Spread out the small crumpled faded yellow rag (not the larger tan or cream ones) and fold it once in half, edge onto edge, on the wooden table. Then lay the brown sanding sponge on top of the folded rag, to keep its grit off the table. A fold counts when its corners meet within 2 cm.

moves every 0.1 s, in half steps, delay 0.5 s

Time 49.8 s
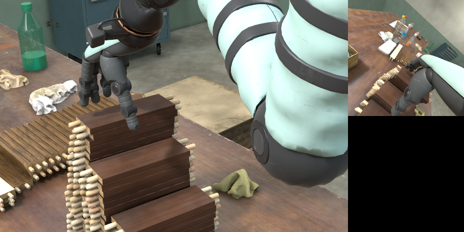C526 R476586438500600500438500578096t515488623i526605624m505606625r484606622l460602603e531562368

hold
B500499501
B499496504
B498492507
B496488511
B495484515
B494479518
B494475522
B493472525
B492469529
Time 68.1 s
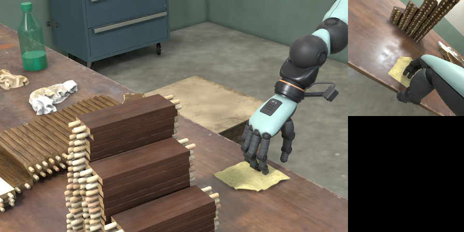C526 R548654513504600502419504441046t515517624i523578625m505577625r486578622l465578609e617572588

R502502501480500527500
R497504497479500529500
R497508497480500527500
R494510498480500527500
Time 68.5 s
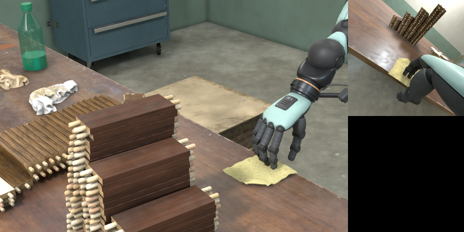C526 R554655518489599492420486441046t515517624i523577626m505578626r486578622l465578609e623570599

R493510495482500527500
R492510493482500526500
R494504492488500517500
hold
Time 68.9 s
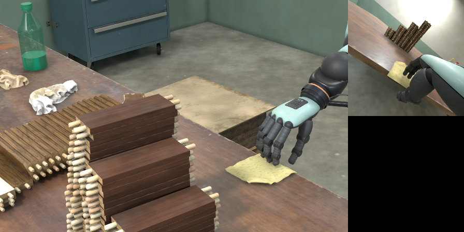C526 R554656518469592477426461445046t515517624i523577625m505577626r486578622l465578609e621570603

hold
hold
R501492503508502490500
R504482506514504479500
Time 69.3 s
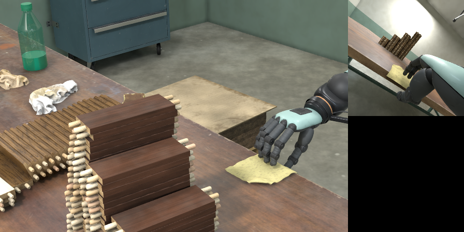C526 R552657517452580464436440452046t515517624i523577625m505577626r486578622l465578609e613572594

R504478506514508478500
R499478496511518481500
R495478490511526481500
R493480491511528481500
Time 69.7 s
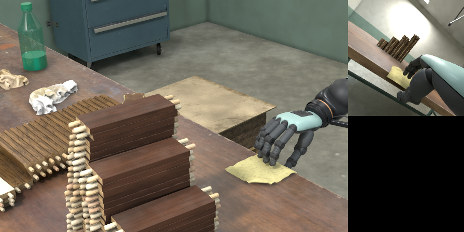C526 R551657516450578462438437454046t515517624i523577625m505577626r486578622l465578609e613572591

R489484490509528482500
R485486488507530481500
R483490488506530479500
R479494486506530479500
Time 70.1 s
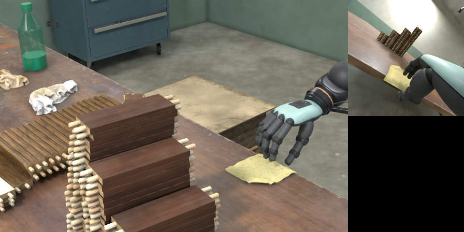C526 R552653517460588474425452454046t515517624i523577625m505577626r486578622l465578609e615571601

R478498486505530480500
R478498484503528480500
R478500486503528480500
R475500487503530480500
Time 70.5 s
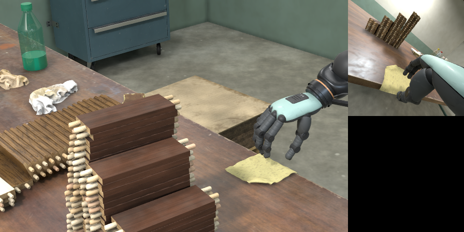C526 R550650516469594488411467469046t515517624i523577625m505577626r486578622l465578609e613572595

R479504486502526482500
R484512490503520486500
R491520495503512491500
R495524496
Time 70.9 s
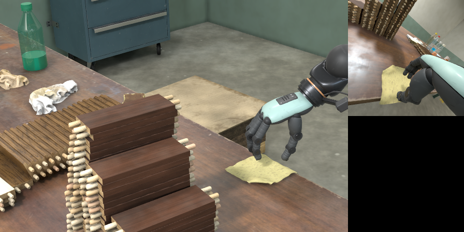C526 R546649513483599496402483490046t515517624i523577625m505577626r486578622l465578609e612573582

R499522502
R500510500500498500500
R501506503500488500500
R501506503499474502500t501500500
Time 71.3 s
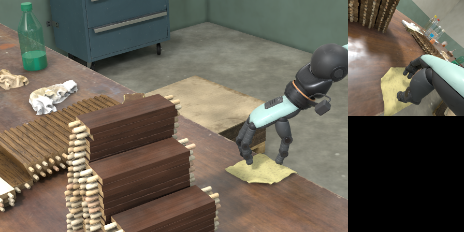C526 R542651510497600500400497509046t515517624i523577625m505577626r486578622l465578609e608572569

R501506503499466502500
R501506504500462500500
R501506504500460500500m500501499
R502506505499462502500t498500500
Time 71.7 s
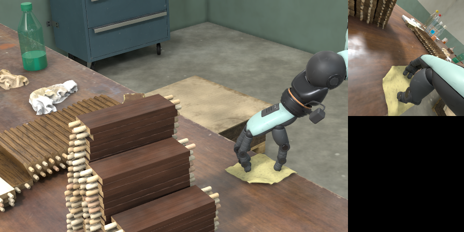C526 R542654510499600500401499511046t514516624i523577625m505577626r486578622l465578609e607572567

R502506505499462502500m500501500
R502506505499462502500
R501506504499462502500t497499500
R501506504500462500500
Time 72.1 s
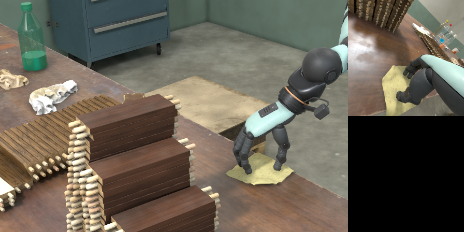C526 R541654509499600500401499488046t516517624i523577625m505577625r486578622l465578609e609573575

R502506507500460500500
R502506505499460502500
R501506503499462502500t498498501
R501506503499462502500
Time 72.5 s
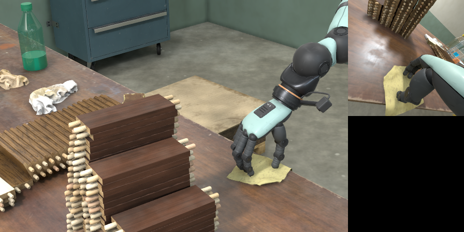C526 R541654509499600499408499460046t516517624i523577625m505578625r486578622l465578609e612573582

R501506504499462502500
R501506504498462499500
R501506504498460499500
R501506504499460502500t498499500
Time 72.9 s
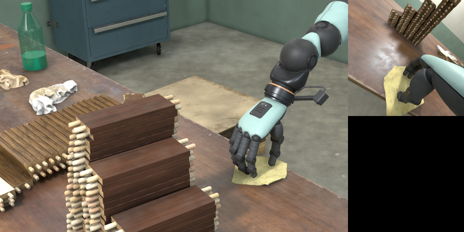C526 R541654509499600499423499436046t515517624i523577625m505578625r486578622l465578609e614573584

R501506504499462502500
R501506503498462499500
R499506502498462499500
R499506502498462499500
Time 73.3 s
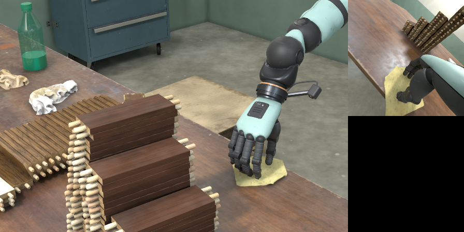C526 R541654509500600499444499417046t515516625i523577625m505578625r486578622l465578609e613573582

R501506503498468499500
R499506502498482499500t498499499
R501494503
R501474503497500501500
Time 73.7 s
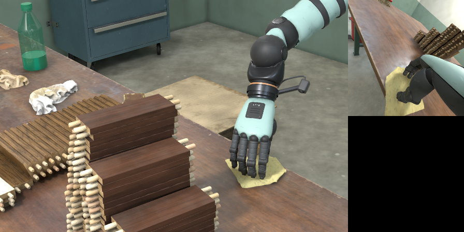C526 R541654509500600499470499405046t515516625i523577625m505578625r486578622l465578609e606573578

R500464500499510502500t500501500
R501476498503524499500t501501500
R501486498503532499500
R498488499503534499500
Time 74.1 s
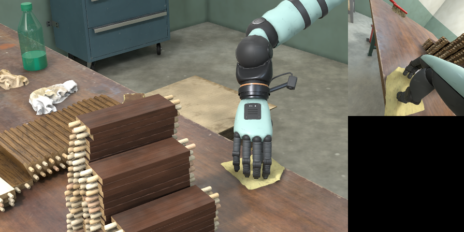C526 R541654509500600499491499400047t515516624i523577625m505578625r486578622l465578609e598572576

R498490499503534499500
R498490499503534499500
R500490500503534499500
R498490499504534499500
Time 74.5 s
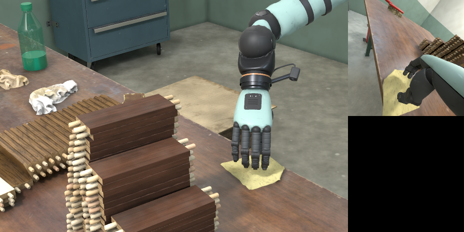C526 R541649509500600500482500402047t514516624i523577625m505578625r486578622l465578609e603573577

R498490499504534499500
R498488499504534499500
R500492500502526501500
R500496500502512501500
